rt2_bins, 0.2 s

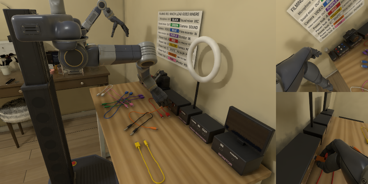R 578 -79 47, 49 3 -87, 7 -100 0, 5, tips 16 32 124, 16 59 125, 7 45 63, -10 43 56, -22 42 51. L 389 414 414, 0 0 -100, -100 0 0, 96, tips 15 12 123, 21 -106 124, 4 -106 125, -13 -107 122, -28 -104 102. Base. Camera 131 -900 567, 27 87 -43, 96 -29 0

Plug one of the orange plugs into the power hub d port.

0 129 128 128 128 128 128 255 128 128 128 128 128 128 128 128 128 128 128 128 128 128 128 128 128 128 128 128 128 0 128 128 128 128 128 128 128 128 128 128 128 128 128 128 128 128 128 128
